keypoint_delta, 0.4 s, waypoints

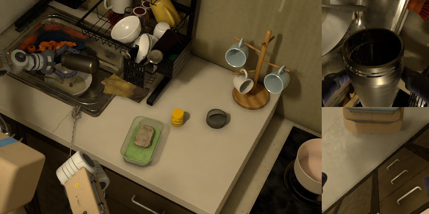R -90 1372 739, 0 100 0, -28 0 96, 126, tips 0 -74 146, 0 74 147. L -222 1440 1448, 80 40 45, 9 -82 57, 59, tips 0 38 146, 0 -38 146. Camera 2340, 5 76 65, 100 -7 0

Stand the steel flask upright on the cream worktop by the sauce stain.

R500500500500500500500500500 L511487462517507465487495528t500472492i500541486
